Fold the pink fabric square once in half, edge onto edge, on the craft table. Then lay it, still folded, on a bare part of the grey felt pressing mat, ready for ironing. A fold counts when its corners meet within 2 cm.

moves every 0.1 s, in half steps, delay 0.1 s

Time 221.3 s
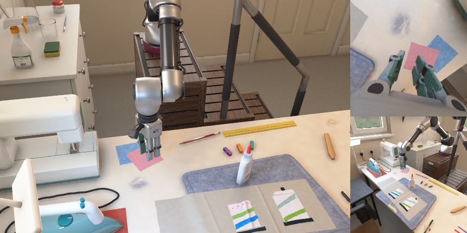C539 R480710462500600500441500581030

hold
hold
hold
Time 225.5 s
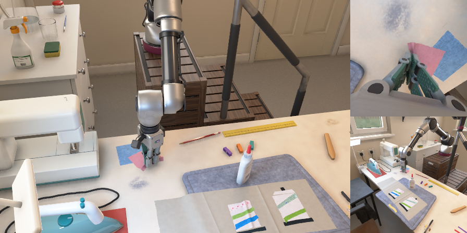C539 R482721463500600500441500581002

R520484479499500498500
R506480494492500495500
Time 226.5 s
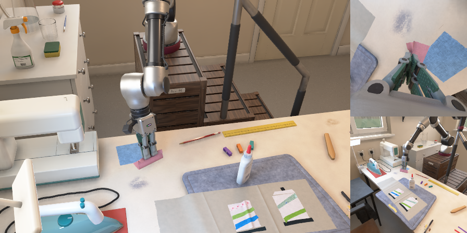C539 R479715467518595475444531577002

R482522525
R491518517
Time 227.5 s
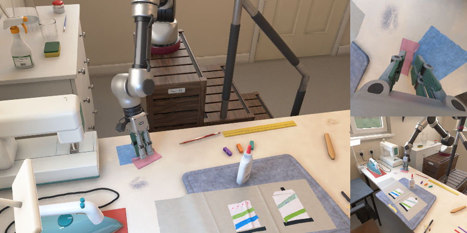C539 R474720473522593470446537575025

hold
R504482500511500507500
R509468495522500517500
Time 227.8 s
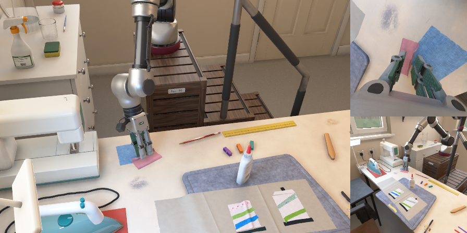C539 R474720473522593470446537576025

R518456480528500523500
R525458471529500522500
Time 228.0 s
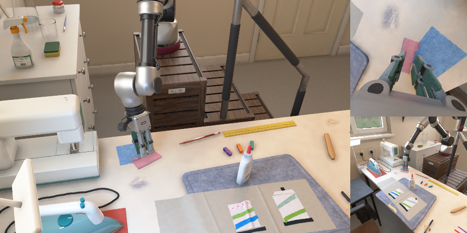C539 R475717472516597479443526578025

R528464465529500522500
R527472468528500523500
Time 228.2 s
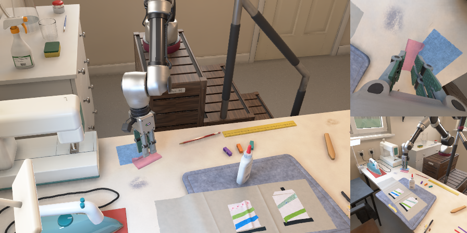C539 R477714470511599487442517580025

R518484480519500517500
hold
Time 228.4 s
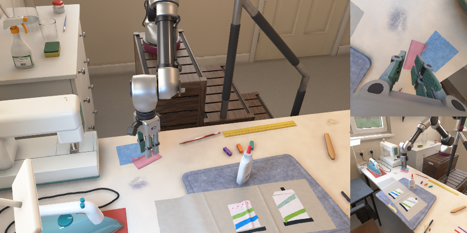C539 R480710466501600499441502581025

hold
R501496502
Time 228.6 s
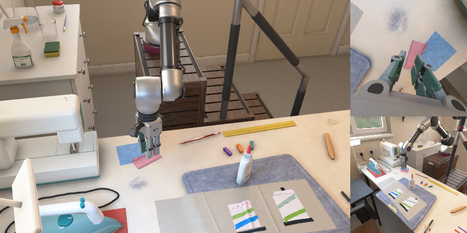C539 R480710465500600501441500581025

hold
R501506502
R499526503
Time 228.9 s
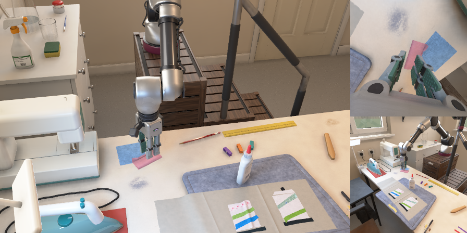C539 R480710465500600500441500581025

R499540503
R499544503
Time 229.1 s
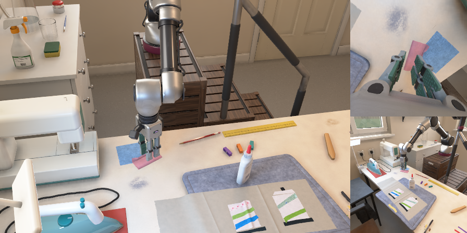C539 R480713465500600500441500581025

R501536502
R502530503
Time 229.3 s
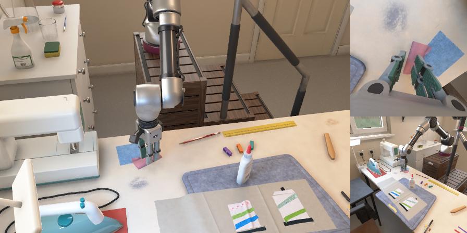C539 R480718465500600501441500581025

R501522502
R501516502
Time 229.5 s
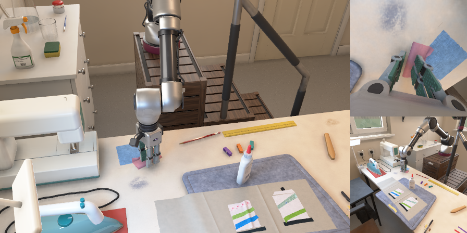C539 R480722465500600500441500581025

R501510502
hold
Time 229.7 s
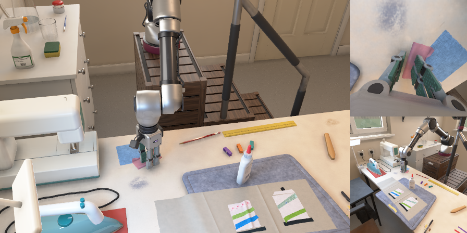C539 R480723465500600500441500581025

R501506502500500500495
hold
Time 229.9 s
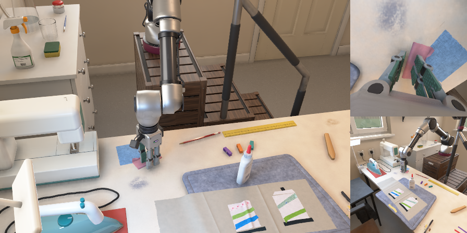C539 R480723465500600501441499581025

hold
R502504503497500499500
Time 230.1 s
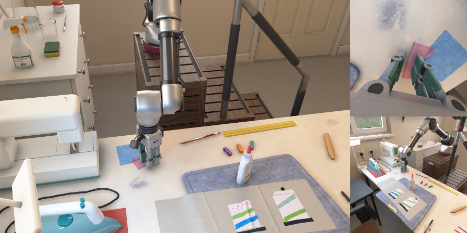C539 R480723465500600501441499581025

hold
R501504502
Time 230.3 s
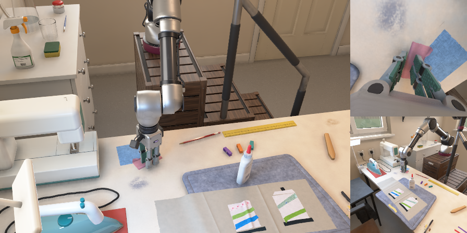C539 R480723465499600500441499581020

R501504502499500498494
R500504504
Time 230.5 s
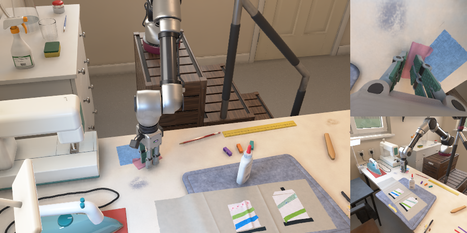C539 R480723465500600500441500581017

R499504505499500498496
R498504508
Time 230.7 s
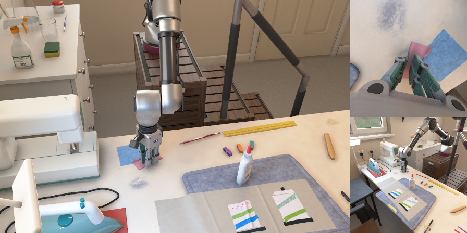C539 R480723466500600500441500581012

R498504508500500500495
R498504508500500500495
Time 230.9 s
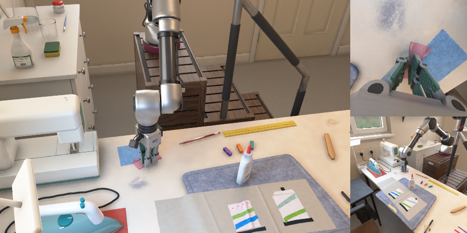C539 R479723466500600500441500581007

R498504508
R496504509
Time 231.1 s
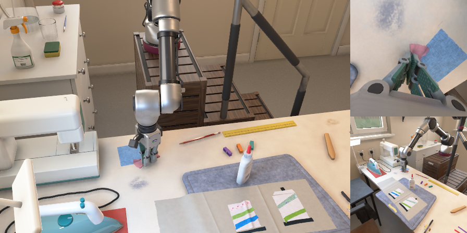C539 R479723466500600500441500581003

R497504511
hold
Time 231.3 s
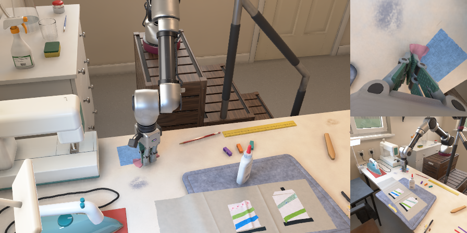C539 R479723467500600500441500581003

hold
hold
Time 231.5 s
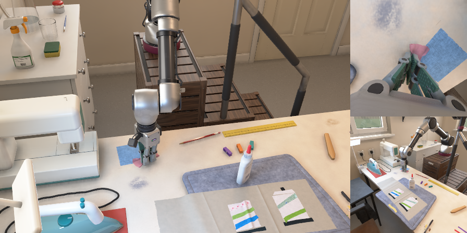C539 R479723467500600500441500581003

R500488504
R502468503
R507438500
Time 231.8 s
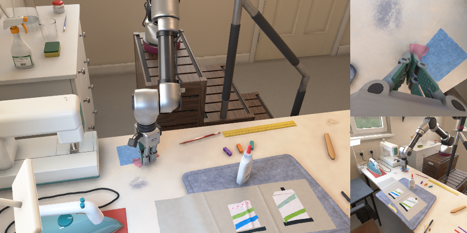C539 R479723467500600500441500581003

R512420497
R516424495
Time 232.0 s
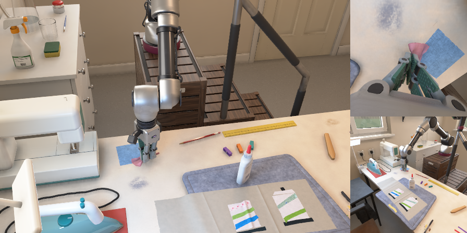C539 R479718467500600500441500581002

R518442494
R511466496
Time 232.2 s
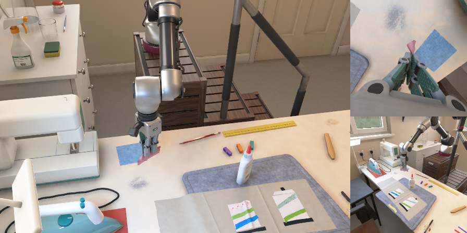C539 R480710467500600500441500581002

R506486499
R501496502
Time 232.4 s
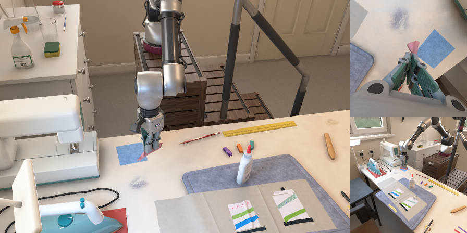C539 R482706466500600500441500581002

hold
hold
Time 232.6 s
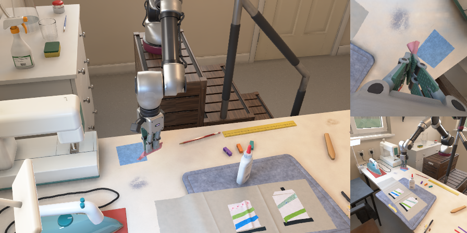C539 R482706466500600500441500581002

hold
hold
hold
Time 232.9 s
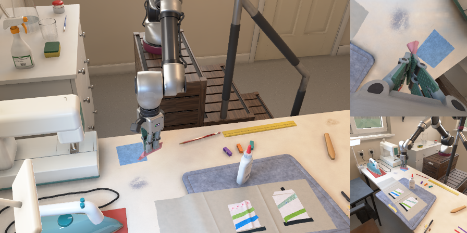C539 R482706466500600500441500581002

hold
hold
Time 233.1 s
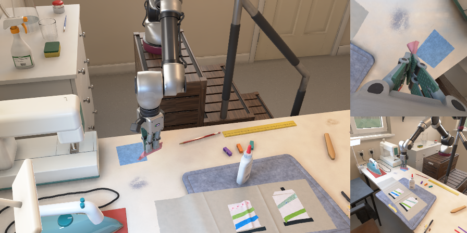C539 R482706466500600500441500581002

hold
hold
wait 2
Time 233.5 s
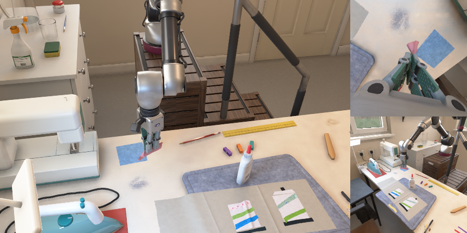C539 R482706466500600500441500581002

hold
hold
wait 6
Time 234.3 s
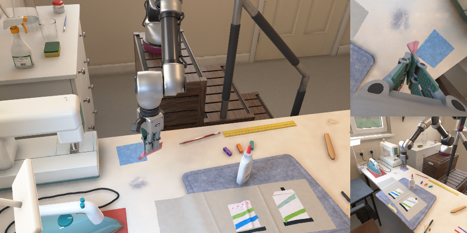C539 R482706466500600500441500581002

hold
hold
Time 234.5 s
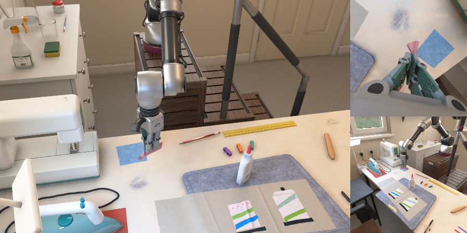C539 R482706466500600500441500581002

hold
hold
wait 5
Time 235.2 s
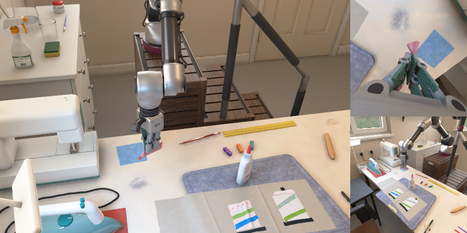C539 R482706466500600500441500581002

hold
hold
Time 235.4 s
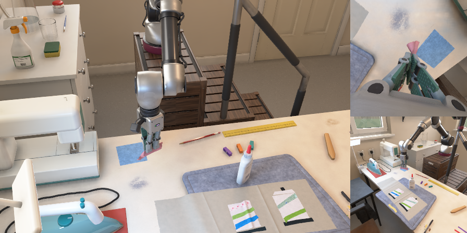C539 R482706466500600500441500581002

hold
hold
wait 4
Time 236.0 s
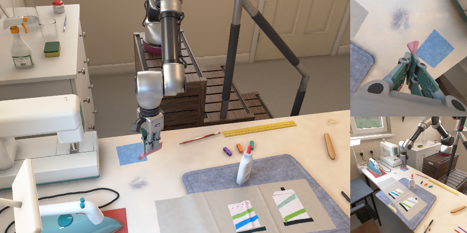C539 R482706466500600500441500581002

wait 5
R523496496501508497500
R547496489502516496500
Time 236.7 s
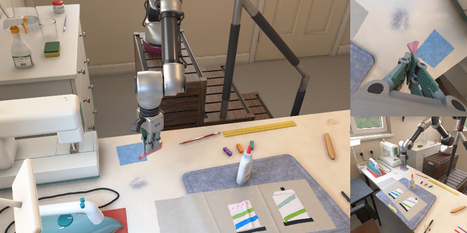C539 R482706466500600500441500581002

R577496480503520494500
R593498477503522494500
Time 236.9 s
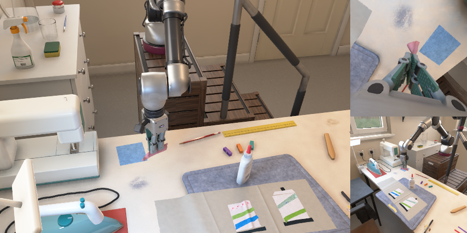C539 R487706464502600501447500585002

R605496473503522494500
R606496475503520494500
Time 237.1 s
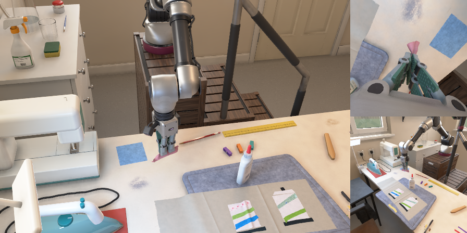C539 R497706461504600502454500589002

R605496473502520492500
R603498474502522492500
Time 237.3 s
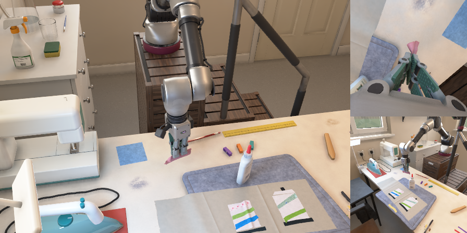C539 R508706458506600503460500592002

R598500470502522492500
R588508469503520494500
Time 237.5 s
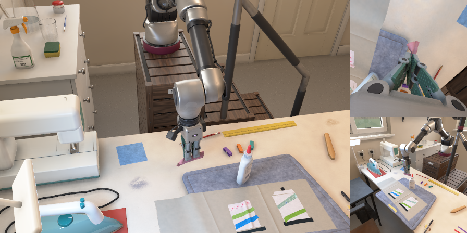C539 R515706456508600503465500594002

R561520466501512495500
R535532465
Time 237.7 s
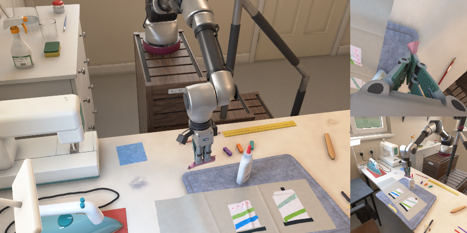C539 R524707453510599504472499596002

R517538462
R513536462
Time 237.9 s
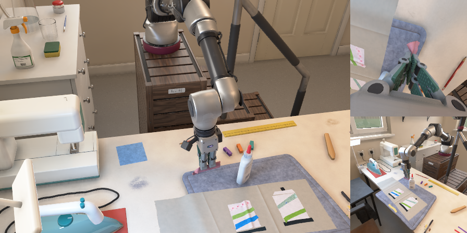C539 R529711448512599504474499597002

R510530466
R507522473
